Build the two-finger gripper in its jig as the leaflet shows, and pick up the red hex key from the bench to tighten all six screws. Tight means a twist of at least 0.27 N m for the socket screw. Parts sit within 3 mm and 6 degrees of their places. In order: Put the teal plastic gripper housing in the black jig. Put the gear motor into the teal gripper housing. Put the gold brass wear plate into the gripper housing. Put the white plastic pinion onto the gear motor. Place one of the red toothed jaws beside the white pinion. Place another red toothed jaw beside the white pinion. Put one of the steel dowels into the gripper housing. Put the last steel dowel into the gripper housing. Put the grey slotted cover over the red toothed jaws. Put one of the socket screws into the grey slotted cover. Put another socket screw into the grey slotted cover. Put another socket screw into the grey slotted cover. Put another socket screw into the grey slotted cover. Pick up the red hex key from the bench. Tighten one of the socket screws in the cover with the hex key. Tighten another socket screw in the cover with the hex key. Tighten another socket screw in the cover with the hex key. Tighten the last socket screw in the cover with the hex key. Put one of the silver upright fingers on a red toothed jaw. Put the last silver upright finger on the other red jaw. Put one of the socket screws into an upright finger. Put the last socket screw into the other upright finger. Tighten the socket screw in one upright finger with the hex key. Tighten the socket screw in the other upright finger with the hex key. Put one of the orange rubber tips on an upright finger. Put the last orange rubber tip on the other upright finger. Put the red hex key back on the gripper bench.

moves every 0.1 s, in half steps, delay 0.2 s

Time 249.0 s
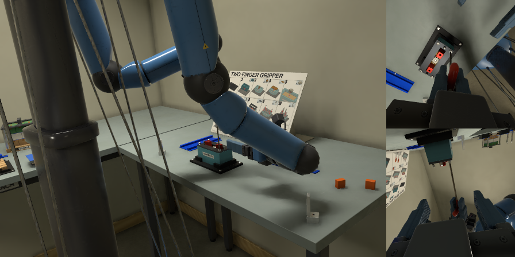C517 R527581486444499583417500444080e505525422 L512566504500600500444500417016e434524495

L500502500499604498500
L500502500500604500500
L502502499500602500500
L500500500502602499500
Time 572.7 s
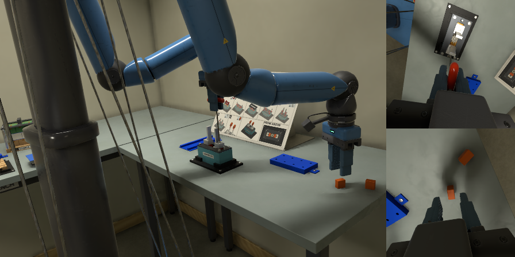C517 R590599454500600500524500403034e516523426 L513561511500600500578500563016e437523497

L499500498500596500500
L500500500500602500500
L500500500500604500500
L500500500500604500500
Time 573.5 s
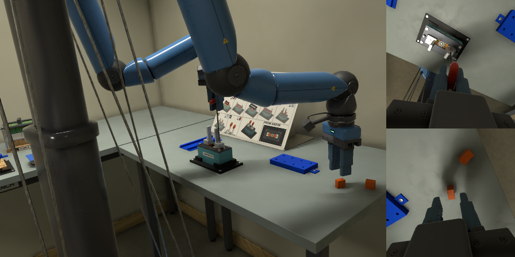C517 R590599454500600500524500403034e516523426 L513561512500600500575500434016e437523497

L499498498500602500500
L499498498502602499500
L500500500500604500500
L500500500500604500500
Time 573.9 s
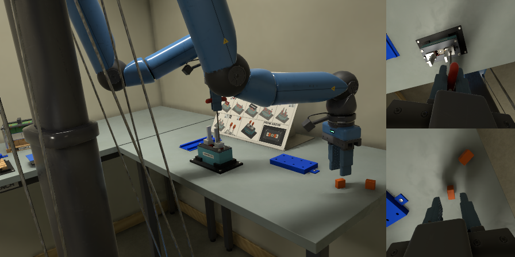C517 R590599454500600500524500403034e516523426 L513561512500600500496500400016e437523497

L500500500500602500500
L500500500500602500500
L500500500500604500500
L500500500502604499500
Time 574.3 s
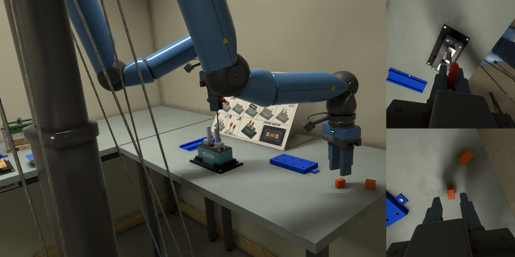C517 R590599454500600500524500403034e516523426 L513561512500600500433500426016e437523497

L500500500502602499500
L500500500500602500500
L500498500500604500500
L500500500499604498500
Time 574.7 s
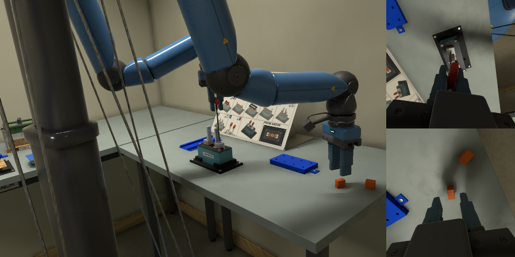C517 R590599454500600500524500403034e516523426 L513561511500600500400500496016e437523497

L500500500500600497500
L499498498502590499500
L500498500502578499500
L500500500500558500500
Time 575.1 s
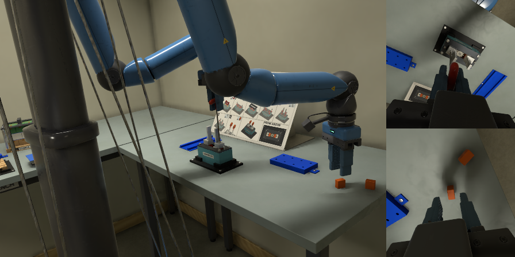C517 R590599454500600500524500403034e516523426 L513561511501600500426501567016e437523497

L500500500500538500500
L500496500500520500500
L500494500
L500492500
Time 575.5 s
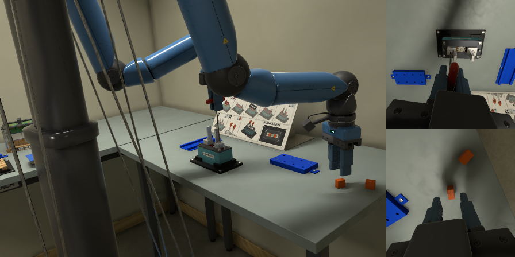C517 R590599454500600500524500403034e516523426 L513561511501600500458500591016e437523497

L498492501500498500500
L498494501500486500500
L500498500500472500500
L500500500500454500500
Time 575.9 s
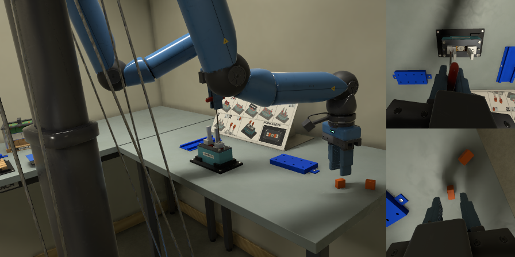C517 R590599454500600500524500403034e516523426 L513560512501600500457501590016e437523497

L499500498500436500500
L499500498498418501500
L500500500498408501500
L500498500500404500500
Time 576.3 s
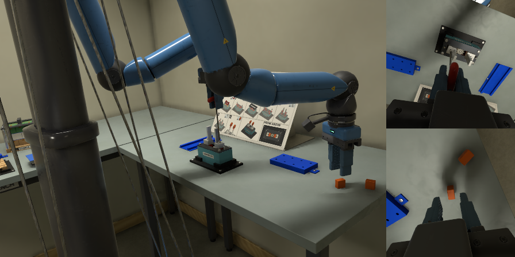C517 R590599454500600500524500403034e516523426 L513560511501600500419501558016e437523497

L500498500500402500500
L500500500500402500500
L500500500500404500500
L499500498498404501500
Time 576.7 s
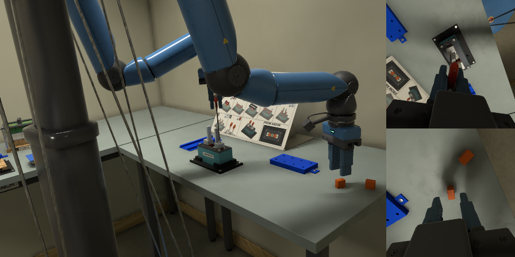C517 R590599454500600500524500403034e516523426 L513560512501600500401501487016e437523497

L500500500498402501500
L500498500500402500500
L500498500500402500500
L500500500500402500500
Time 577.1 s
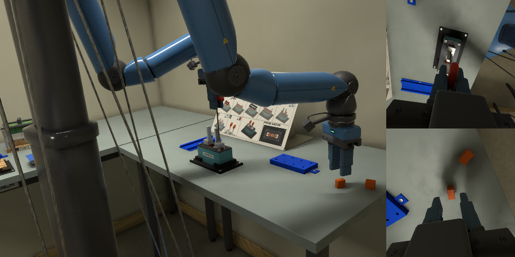C517 R590599454500600500524500403034e516523426 L513560512500600500429500429016e437523497

L500500500498402501500
L500500500498402501500
L498498501500404500500
L497498500500404500500
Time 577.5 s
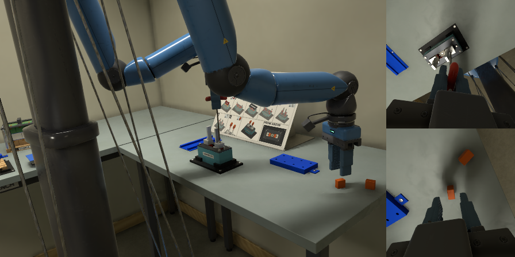C517 R590599454500600500524500403034e516523426 L513560512500600500497500400016e437523497

L499500498500402500500
L500500500500402500500
L500498500500402500500
L500498500500402500500
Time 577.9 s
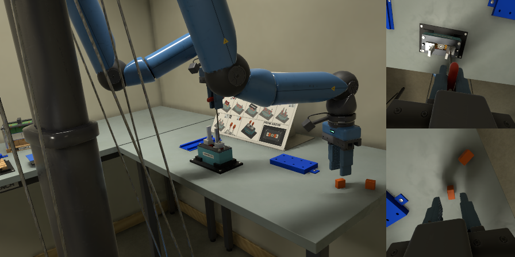C517 R590599454500600500524500403034e516523426 L513560512500600500573500431016e437523497

L500500500500404500500
L500500500500404500500
L499500498499402498500
L499498498499402498500
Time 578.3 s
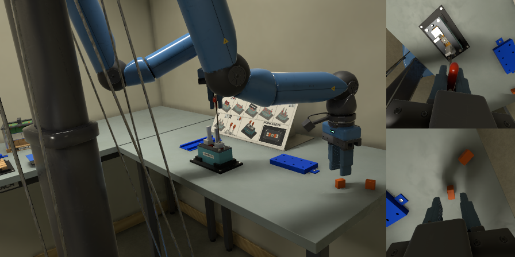C517 R590599454500600500524500403034e516523426 L513560512500600500600500499016e437523497

L500498500500404500500
L500500500498414501500
L500500500498428501500
L500500500500446500500
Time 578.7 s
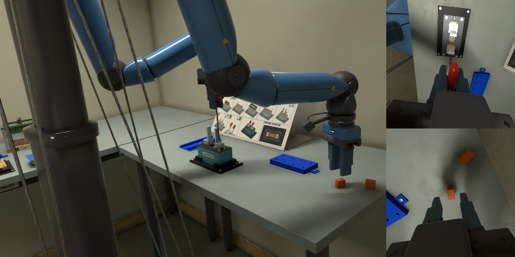C517 R590599454500600500524500403034e516523426 L513560511500600500581500559016e437523497

L500500500500462500500
L499500498500480500500
L499500498
hold
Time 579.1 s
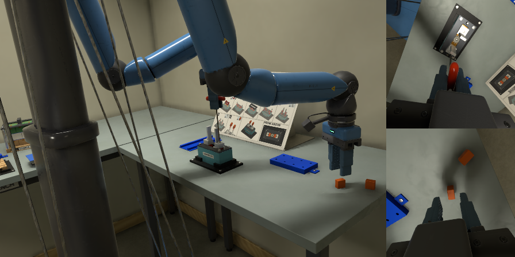C517 R590599454500600500524500403034e516523426 L513560511500600499553501585016e437523497

L500500500
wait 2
L500500500
L500502500
L500504500
L500504500
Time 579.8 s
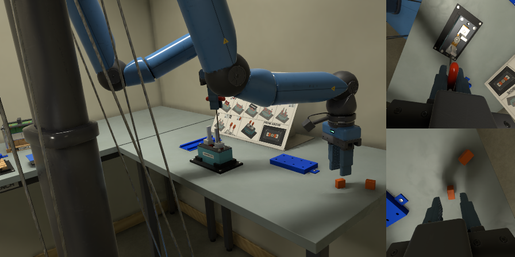C517 R590599454500600500524500403034e516523426 L513560511500600499553500585016e437523497

L500504500
hold
L500502500500510500500
L500500500500520500500
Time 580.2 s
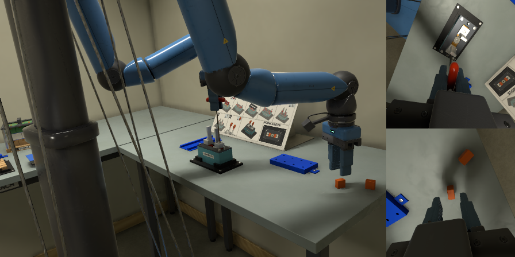C517 R590599454500600500524500403034e516523426 L513561511500600499553500585016e437523497

L500500500500516500500
hold
hold
L500498500500512500500
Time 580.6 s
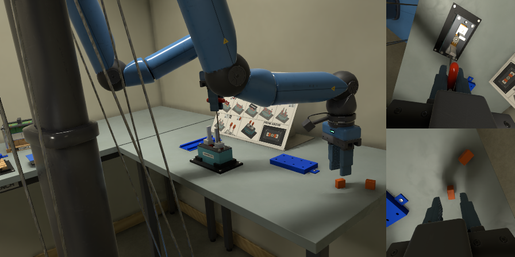C517 R590599454500600500524500403034e516523426 L513561511500600499561500579016e437523497

L498498501500522500500
L498498501500526500500
L500500500500526500500
L500500500500516500500
